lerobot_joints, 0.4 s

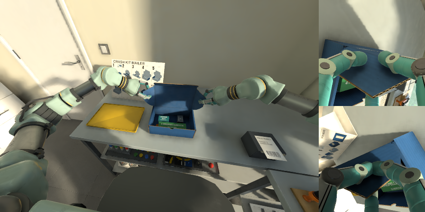R joints 89 50 -87 102 -105 53 20, 602 -143 1031, 45 57 -69, -79 -11 -60, 0, tips 0 -5 145, 5 3 145, -9 5 146. L joints 71 49 -61 97 -107 67 -10, 610 165 1030, 42 -64 -65, 66 -27 70, 18, tips 0 18 147, 14 -8 146, -15 -9 147. Torso joints 365. Base. Head 9 42. Camera 109 14 1406, 73 12 -67, 16 -99 0
{"right_j1.pos": 89.1, "right_j2.pos": 50.3, "right_j3.pos": -87.3, "right_j4.pos": 102.5, "right_j5.pos": -104.7, "right_j6.pos": 52.9, "right_j7.pos": 20.3, "right_grip.pos": 0, "right_thumb_x.pos": 0.0, "right_thumb_y.pos": -5.2, "right_thumb_z.pos": 145.3, "right_index_x.pos": 5.3, "right_index_y.pos": 3.2, "right_index_z.pos": 145.3, "right_middle_x.pos": -9.4, "right_middle_y.pos": 5.0, "right_middle_z.pos": 145.7, "left_j1.pos": 70.8, "left_j2.pos": 49.4, "left_j3.pos": -61.1, "left_j4.pos": 97.0, "left_j5.pos": -107.0, "left_j6.pos": 66.6, "left_j7.pos": -10.2, "left_grip.pos": 13, "left_thumb_x.pos": 0.0, "left_thumb_y.pos": 18.1, "left_thumb_z.pos": 146.7, "left_index_x.pos": 13.9, "left_index_y.pos": -7.9, "left_index_z.pos": 146.2, "left_middle_x.pos": -15.1, "left_middle_y.pos": -8.6, "left_middle_z.pos": 146.7, "t1.pos": 365.1, "forward.pos": 0.0, "left.pos": 0.0, "turn_left.pos": 0.0, "pan.pos": 9.5, "tilt.pos": 42.0}

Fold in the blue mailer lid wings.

{"right_j1.pos": 89.0, "right_j2.pos": 50.2, "right_j3.pos": -87.3, "right_j4.pos": 102.4, "right_j5.pos": -104.7, "right_j6.pos": 52.8, "right_j7.pos": 20.3, "right_grip.pos": 8, "right_thumb_x.pos": 0.0, "right_thumb_y.pos": 11.1, "right_thumb_z.pos": 135.2, "right_index_x.pos": -14.8, "right_index_y.pos": -7.8, "right_index_z.pos": 130.2, "right_middle_x.pos": 11.7, "right_middle_y.pos": -7.1, "right_middle_z.pos": 130.6, "left_j1.pos": 70.3, "left_j2.pos": 51.0, "left_j3.pos": -60.6, "left_j4.pos": 97.6, "left_j5.pos": -105.9, "left_j6.pos": 66.7, "left_j7.pos": -11.4, "left_grip.pos": 13, "left_thumb_x.pos": 0.0, "left_thumb_y.pos": 17.2, "left_thumb_z.pos": 146.8, "left_index_x.pos": 13.9, "left_index_y.pos": -7.6, "left_index_z.pos": 146.1, "left_middle_x.pos": -14.1, "left_middle_y.pos": -8.9, "left_middle_z.pos": 146.7, "t1.pos": 365.1, "forward.pos": 0.2, "left.pos": 0.0, "turn_left.pos": 0.0, "pan.pos": 9.5, "tilt.pos": 42.0}
